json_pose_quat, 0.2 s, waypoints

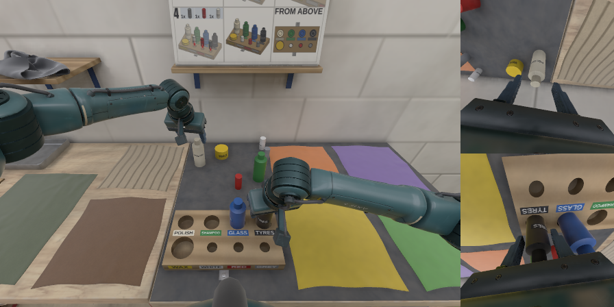R 419 -92 923, 34 6 -94, -18 98 0, 54. L 667 124 984, 42 -7 -91, 17 99 0, 62. Base. Head 0 39. Camera 115 0 1365, 78 0 -63, 0 -100 0
{"right": {"position": [0.419, -0.092, 0.923], "rotation": [0.172, -0.087, 0.981, 0.014], "gripper": 0.054}, "left": {"position": [0.667, 0.124, 0.984], "rotation": [0.215, 0.084, 0.973, -0.018], "gripper": 0.062}, "base": [0.000, 0.000, 0.000], "head": [-0.001, 0.681]}

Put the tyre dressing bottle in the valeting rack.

{"right": {"rotation": [0.171, -0.085, 0.982, 0.014], "gripper": 0.057}, "left": {"rotation": [0.213, 0.084, 0.973, -0.018]}}
